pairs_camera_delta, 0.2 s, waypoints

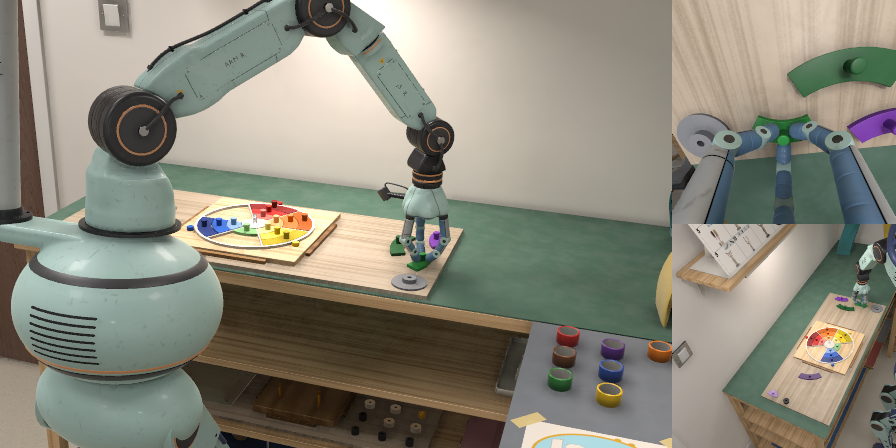R 176 61 1794, -2 93 37, 82 -19 53, 15, tips 0 -15 146, 14 8 146, -13 7 146. Base. Camera 734, 2 -93 -36

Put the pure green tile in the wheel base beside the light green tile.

position x=+0 y=+0 z=+0 grip=-8 thumb thumb_x=+0 thumb_y=+4 thumb_z=+0 index index_x=-4 index_y=-2 index_z=+0 middle middle_x=+4 middle_y=-2 middle_z=+0
